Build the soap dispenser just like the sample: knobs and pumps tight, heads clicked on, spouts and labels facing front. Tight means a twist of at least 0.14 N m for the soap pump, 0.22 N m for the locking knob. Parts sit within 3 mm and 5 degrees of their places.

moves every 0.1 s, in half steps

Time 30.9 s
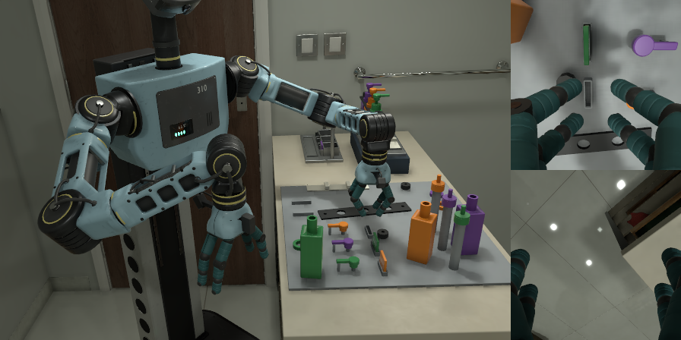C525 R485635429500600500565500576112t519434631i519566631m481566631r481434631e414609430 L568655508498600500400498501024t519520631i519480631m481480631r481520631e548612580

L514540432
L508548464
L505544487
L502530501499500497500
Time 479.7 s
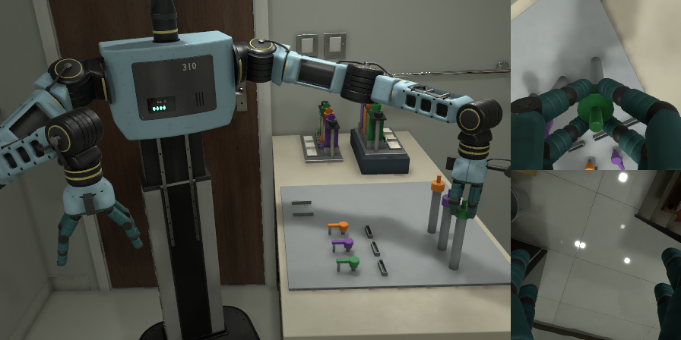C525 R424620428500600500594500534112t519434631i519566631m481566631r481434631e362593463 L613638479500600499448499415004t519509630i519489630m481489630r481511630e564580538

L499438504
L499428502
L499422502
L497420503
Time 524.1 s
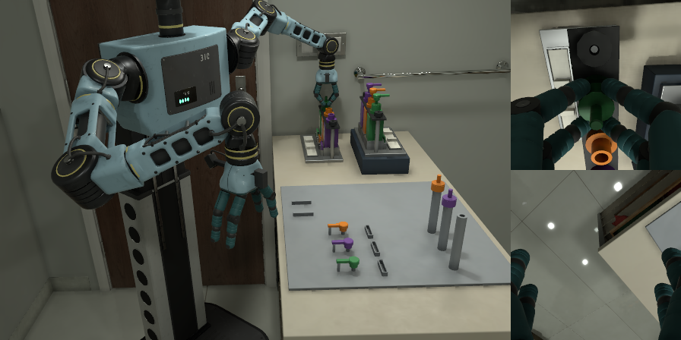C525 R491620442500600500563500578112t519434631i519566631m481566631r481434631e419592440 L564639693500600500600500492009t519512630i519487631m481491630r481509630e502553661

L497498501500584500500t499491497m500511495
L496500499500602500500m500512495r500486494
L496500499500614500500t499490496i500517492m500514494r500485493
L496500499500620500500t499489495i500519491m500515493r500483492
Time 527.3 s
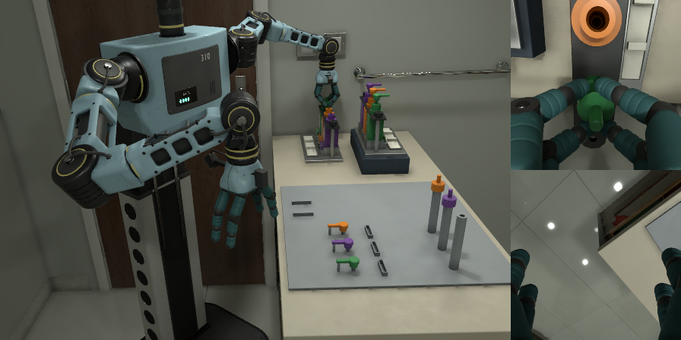C525 R491620442500600500563500578112t519434631i519566631m481566631r481434631e419592440 L565640693500600500400500499003t521506628i519487631m481498628r481505629e497561663

hold
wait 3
Lt499494497i500519491m500508495
Lt499498499i500514494m500504497r500492495
Lt499508501i500501498m500491501r500506500
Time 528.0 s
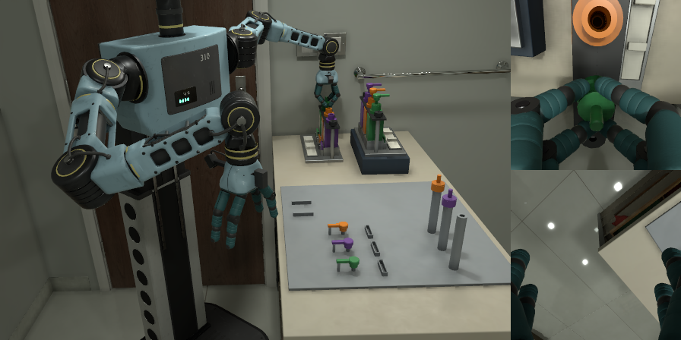C525 R490620442500600500563500578112t519434631i519566631m481566631r481434631e419592440 L565640693500600500400500497004t522507628i519487631m481498627r481506629e498561663

Lt498517503i500489501m500478504r500518502
Lt498520503i500486501m500475504r500521502
L496496499t498520502i500486501m500472504r500522502
Lt498508500m500480501r500511500
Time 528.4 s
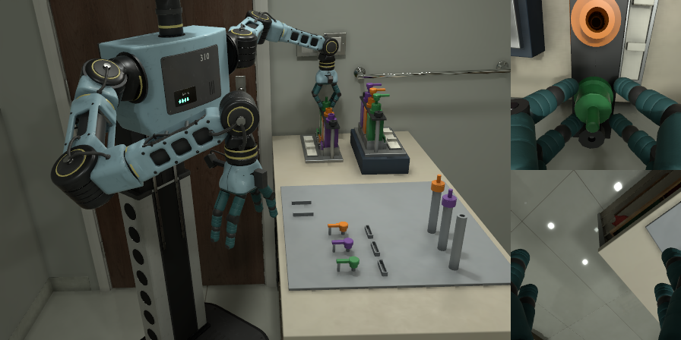C525 R490620442500600500563500578112t519434631i519566631m481566631r481434631e419592440 L565640693500600500400500497034t520526631i519475631m481477631r481524631e498561663

Lt499502500i500497500m500494500r500504500
Lm500501500r500499500
Li500501500m500504500
Lt500499500i500501500
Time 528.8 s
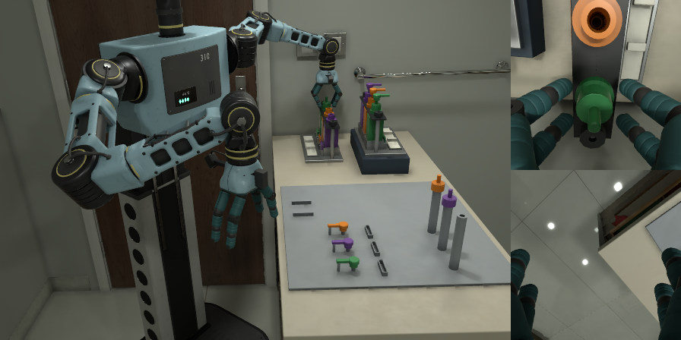C525 R491620442500600500563500578112t519434631i519566631m481566631r481434631e419592440 L565640693500600500400499497040t519528631i519472631m481471631r481528631e498561663

hold
hold
Re504510500 L497486501e494504500
L497470501
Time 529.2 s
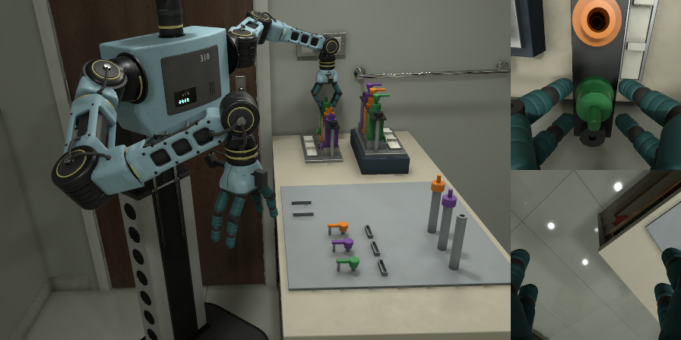C525 R490620442500600500563500578112t519434631i519566631m481566631r481434631e419592440 L565639693500600500400500497039t519527631i519472631m481472631r481527631e498561663

L496448499
L496432494500498500500
L497428475500488500500
L497436454500478500500
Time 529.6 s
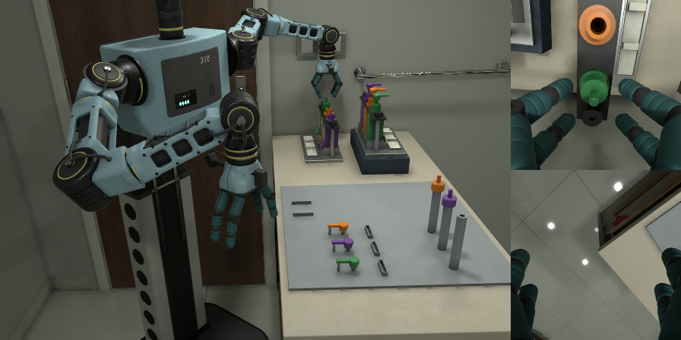C525 R490620442500600500563500578112t519434631i519566631m481566631r481434631e420593440 L565628691500600500400500494039t519527631i519472631m481472631r481527631e495558663

L500458429500468500500
L501478412500460500500
L501492401498454499500
L499498399498452499500
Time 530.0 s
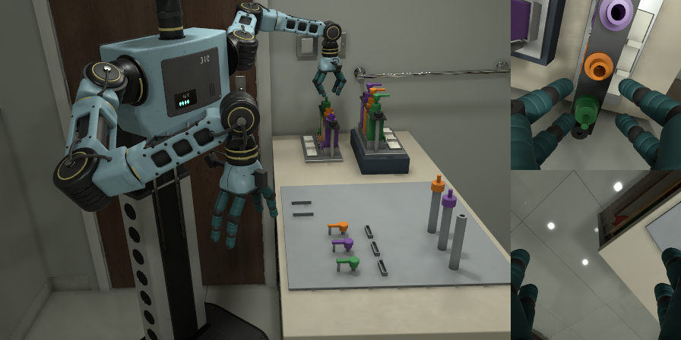C525 R490620442500600500563500578112t519434631i519566631m481566631r481434631e420593440 L565625679500600501403500475039t519527631i519472631m481472631r481527631e492554663

L498498398498452499500
L498500398497454501500
L499498399497454501500
L499498399498452499500
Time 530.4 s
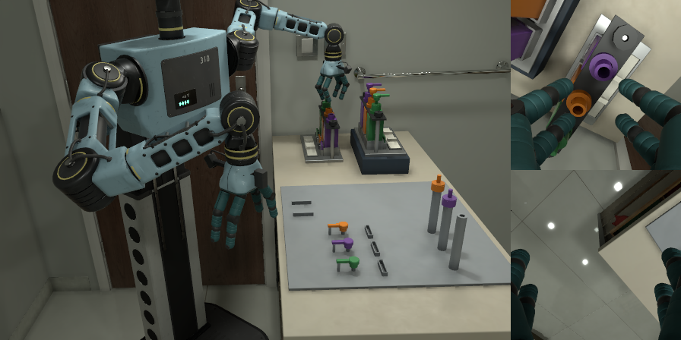C525 R490620442500600500563500578112t519434631i519566631m481566631r481434631e420593440 L565624660500600500416500446039t519527631i519472631m481472631r481527631e491551662

L499498399498452499500
L501498401498454499500
L501498410498458499500e520502497
L501496421498464499500
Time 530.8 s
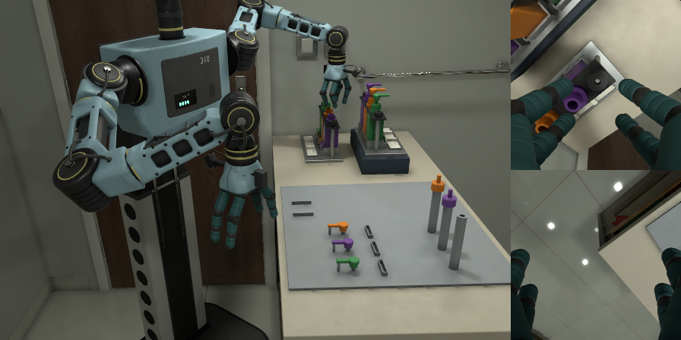C525 R490620442500600500563500578112t519434631i519566631m481566631r481434631e420593440 L566624644500600501433501426039t519527631i519472631m481472631r481527631e494549661

L499496437498472499500
L497498454498480499500
L495500474497488501500
L496500488
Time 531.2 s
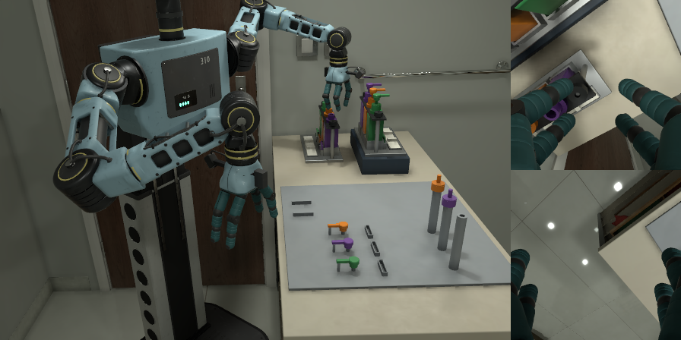C525 R490620442500600500563500578112t519434631i519566631m481566631r481434631e420594440 L566624636500600500442500419039t519527631i519472631m481472631r481527631e496549661

hold
L498498499500500500500
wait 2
B500500497
B501500487
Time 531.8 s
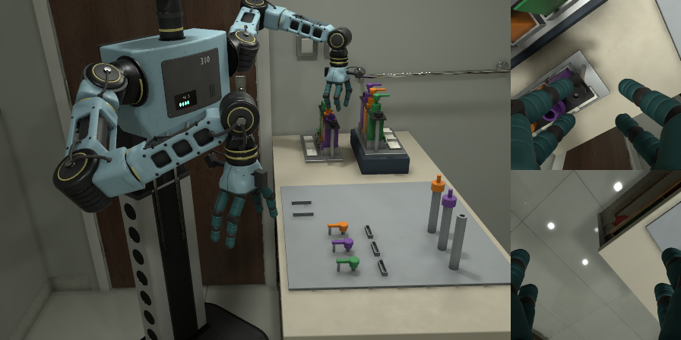C525 R490620441500600500563500578112t519434631i519566631m481566631r481434631e419594440 L566624636500600500442500419039t519527631i519472631m481472631r481527631e497549661

B501500473
B502501458
B502501446
B503501437
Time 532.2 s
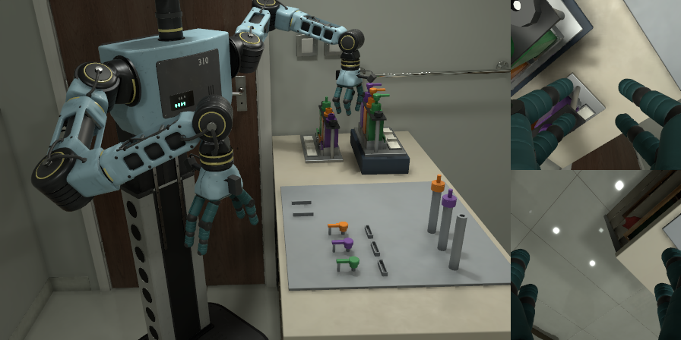C525 R477620436500600500571500570112t519434631i519566631m481566631r481434631e407594443 L575624620500600500433499426039t519527631i519472631m481472631r481527631e508550653

B503500430
B503500426
B503501425
B503501427
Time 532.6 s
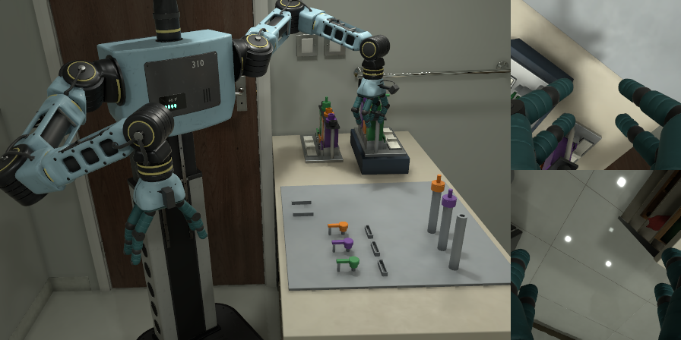C525 R454620430500600500583500555112t519434631i519566631m481566631r481434631e383594451 L584624593500600500420500440039t519527631i519472631m481472631r481527631e527550635

B503501433
B502500442
B502500452
B501500465
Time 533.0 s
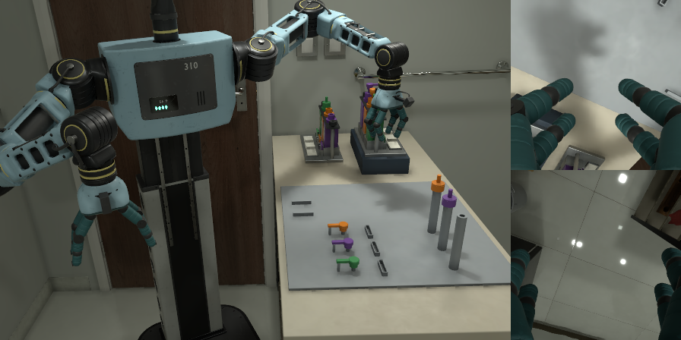C525 R428620428500600500593500537112t519434631i519566631m481566631r481434631e366594461 L589624561500600500410500457039t519527631i519472631m481472631r481527631e540549617

B501501480
hold
hold
hold
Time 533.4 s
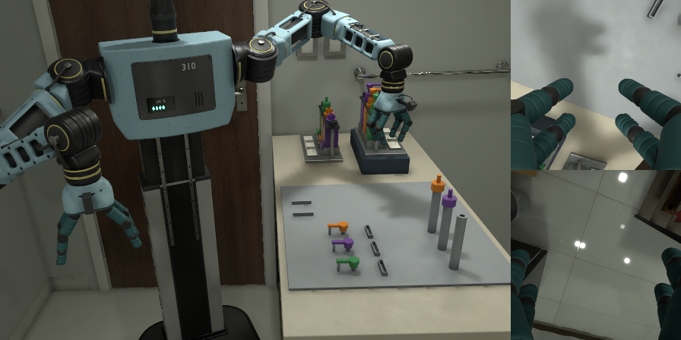C525 R424620428500600500594500534112t519434631i519566631m481566631r481434631e362594464 L589624555500600500408500461039t519527631i519472631m481472631r481527631e542549613

hold
hold
L504498491500496500500
L512498481500490500500
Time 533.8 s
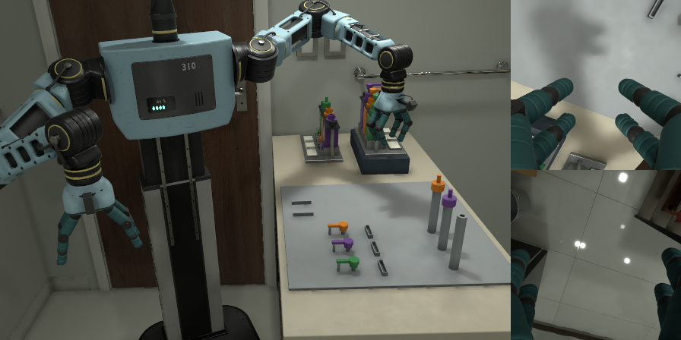C525 R424620428500600500594500534112t519434631i519566631m481566631r481434631e363594464 L589624556500600500408500460039t519527631i519472631m481472631r481527631e542550613

L524500467500484500500
L532500452500478500500
L542498437500472500500
L549498425501468498500
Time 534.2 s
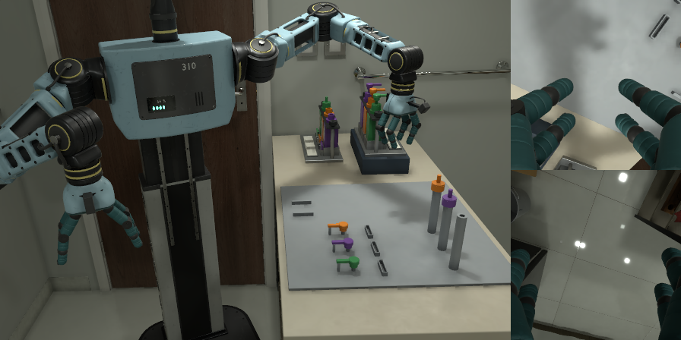C525 R424620428500600500594500534112t519434631i519566631m481566631r481434631e363594464 L594624548499600500414499450039t519527631i519472631m481472631r481527631e549552607

L554496418499464497500
L555496416499462497500
L553498416499462497500
L550502417499460497500
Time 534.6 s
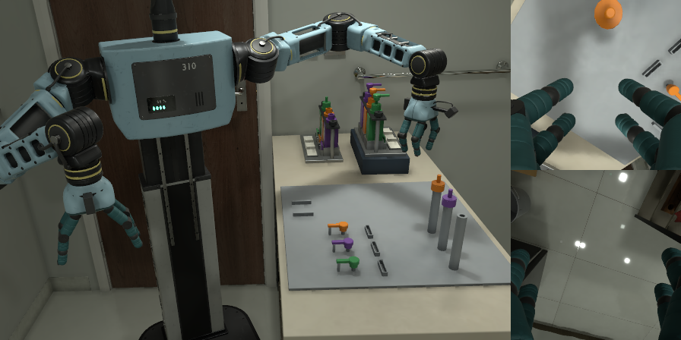C525 R424620428500600500594500534112t519434631i519566631m481566631r481434631e363594464 L604624534499600500426499432039t519527631i519472631m481472631r481527631e559558595

L544508421499460497500
L538516427499462497500
L529530443499470497500
L520542461501478498500
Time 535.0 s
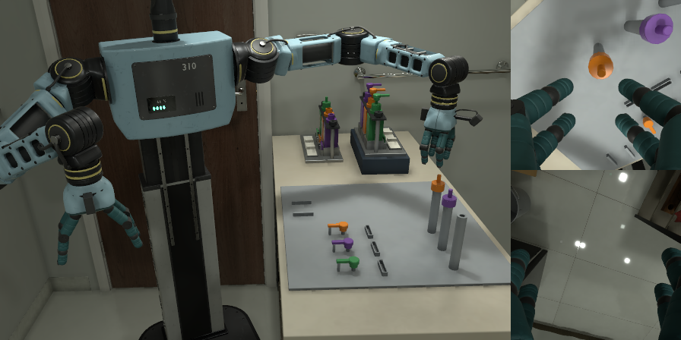C525 R424620428500600500594500534112t519434631i519566631m481566631r481434631e362594464 L611626521499600500443499418039t519527631i519472631m481472631r481527631e565566582

L513544479
L506538491
L500524500499498497500
L497510501
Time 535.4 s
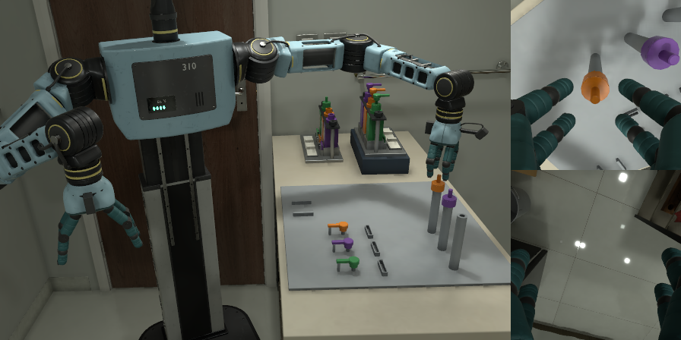C525 R424620428500600500594500534112t519434631i519566631m481566631r481434631e362594464 L613633518499600500447500415039t519527631i519472631m481472631r481527631e567569578

hold
hold
L497504501t500495500i500505500m500505500r500495500
L497512501
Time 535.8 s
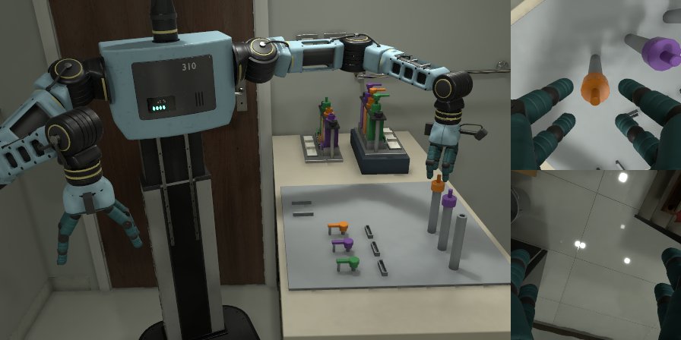C525 R424620428500600500594500534112t519434631i519566631m481566631r481434631e362594464 L613634518500600500447500415037t519526631i519473631m481473631r481526631e566569579

L497522503i500505500m500505500
L497526503t500497499i500506498m500505499r500495499
L497528503499500497500t500499500i500501500m500501500r500499500
L497528501
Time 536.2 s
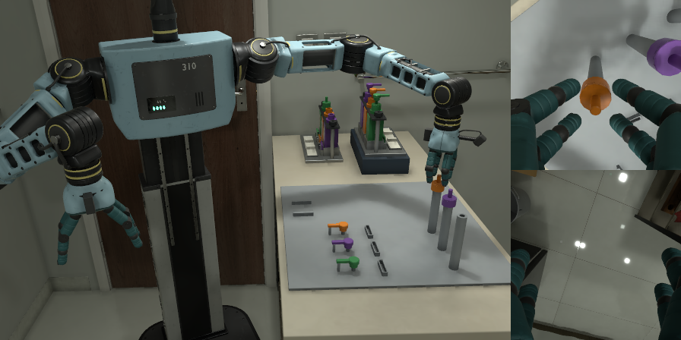C525 R424620428500600500594500534112t519434631i519566631m481566631r481434631e362594464 L613638519500600500447500415026t519522630i519479630m481479631r481521630e567570578

L497524501
L497518501500500500500
L497510501
hold
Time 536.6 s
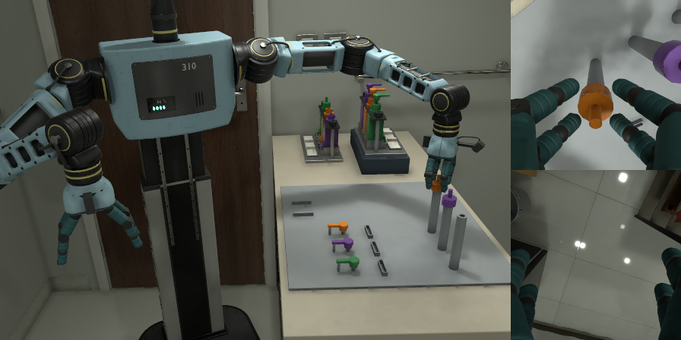C525 R424620428500600500594500534112t519434631i519566631m481566631r481434631e362594464 L613642518500600500447500415028t519522631i519478631m481478631r481521631e567571578

hold
hold
Lt500495500i500505500m500504500r500496500
hold
Li500505500m500505500r500496500
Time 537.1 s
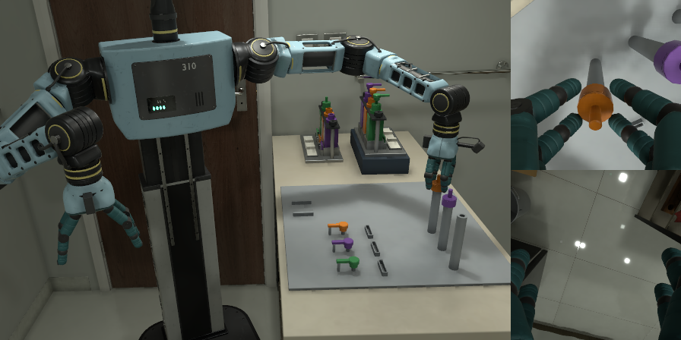C525 R424620428500600500594500534112t519434631i519566631m481566631r481434631e362594464 L613642518500600500447500415022t519518631i519481631m481480631r481519631e567571578

Lt500495500i500505500m500504500r500496500
Lt500495500i500505500m500504500r500496500
Li500505500m500504500r500496500
Lt500495500i500505500m500504500r500496500
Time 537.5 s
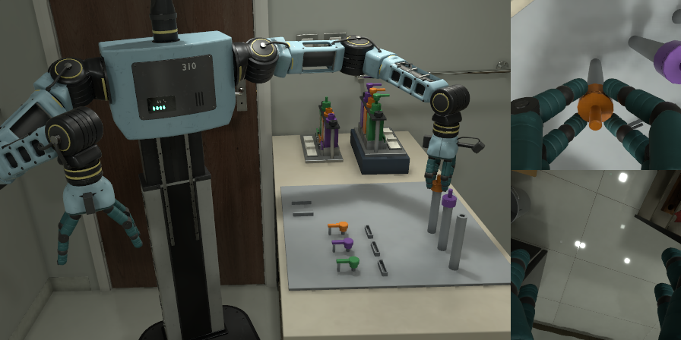C525 R424620428500600500594500534112t519434631i519566631m481566631r481434631e362594464 L613642518500600500447500415011t519513631i519486631m481484631r481515631e567571578

Lt500499500i500506500m500502500r500496500
Lt500498499i500504498m500504499r500497499
Lt500494497i500510495m500510496r500491496
Lt500490495i500515492m500516493r500485493
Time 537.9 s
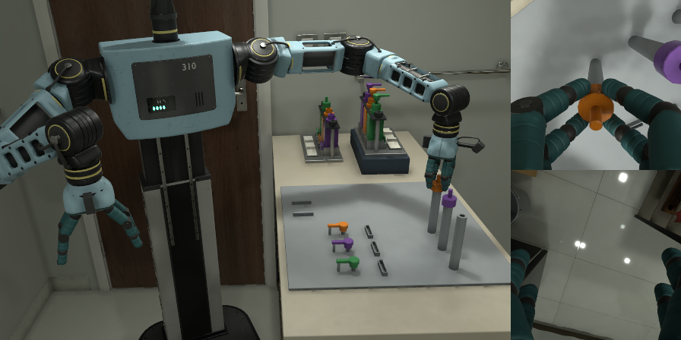C525 R424620428500600500594500534112t519434631i519566631m481566631r481434631e362594464 L613642518500600499447500415008t519512631i519488631m481486631r481514631e567571578

Li500515493r500485493
hold
hold
L496492500
L496482500
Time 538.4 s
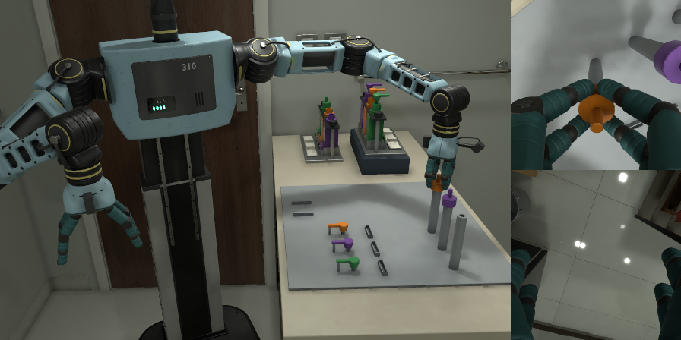C525 R424620428500600500594500534112t519434631i519566631m481566631r481434631e362594464 L613642518500600500447500415002t519509629i519491630m481488630r481513630e567571578

L497470501
L497460501
L497448501
L497438503
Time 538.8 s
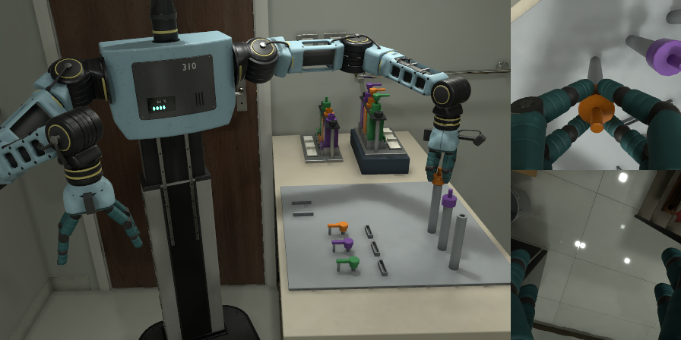C525 R424620428500600500594500534112t519434631i519566631m481566631r481434631e362594464 L613636518500600499447500415002t519509629i519491630m481488630r481513630e566569579

L495424502
L494414504
L496408505
L497406503
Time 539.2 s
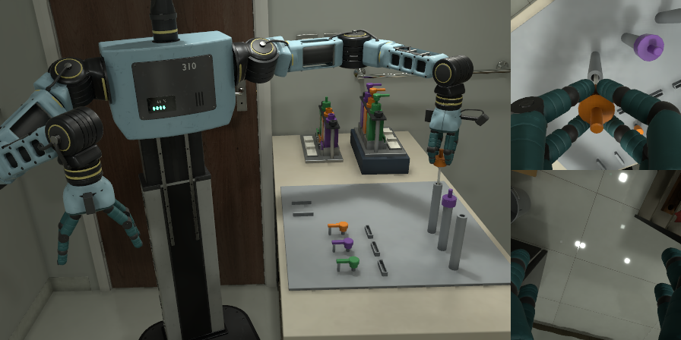C525 R424620428500600500594500534112t519434631i519566631m481566631r481434631e362594464 L613623519501600499447500415001t519508629i519491630m481488630r481513630e566567580

L499406502
L497410503
L491416512500494500500
L482426523500486500500
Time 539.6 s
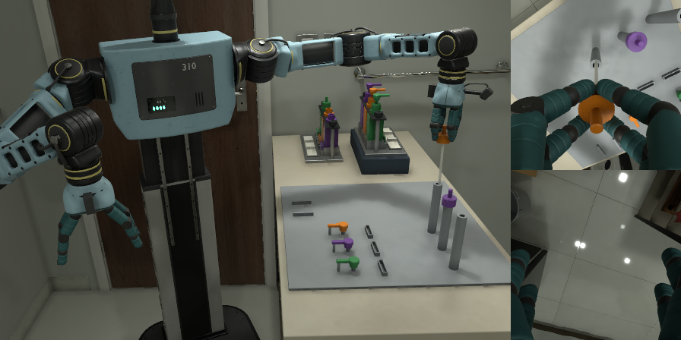C525 R424620428500600500594500534112t519434631i519566631m481566631r481434631e362594464 L613608519501600499448499415000t519508629i519492629m481488630r481513630e566566580

L469446541500474500500
L456464558502464501500e478476560
L450482571502458501500e468472575
L448490576501456503500
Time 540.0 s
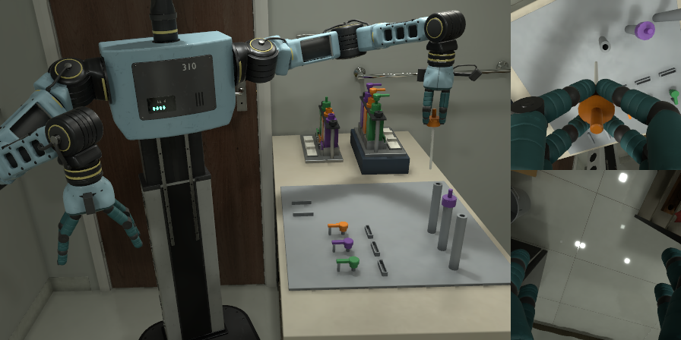C525 R424620428500600500594500534112t519434631i519566631m481566631r481434631e362594464 L607600527501600499464500407000t519508629i519492629m481488630r481513630e563562589

L450494577499454502500
L451496575499454502500
L453496576499452502500
L455498575501454503500
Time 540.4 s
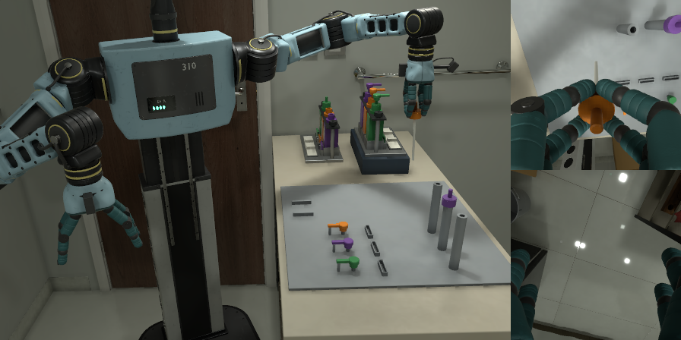C525 R424620428500600500594500534112t519434631i519566631m481566631r481434631e363594464 L599600540502600499490499401000t519508628i519492629m481488630r481513630e555557602

L457500569501456503500
L463502561501462503500
L469502550499468502500
L475500542499474502500
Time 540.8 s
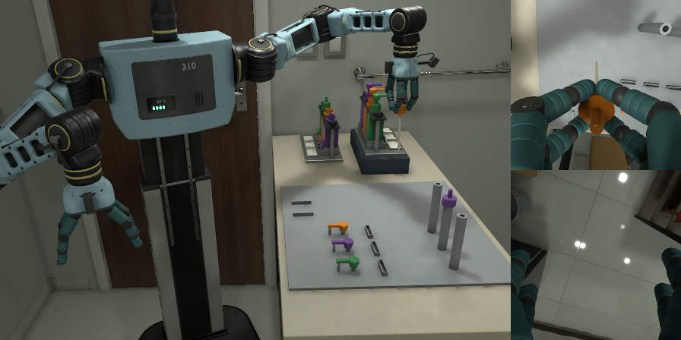C525 R424620428500600500594500534112t519434631i519566631m481566631r481434631e363594464 L593600550501600500513500401000t519508628i519492629m481488630r481513630e546554611

L480500533500478500500
L484498524502484501500
hold
L493498506
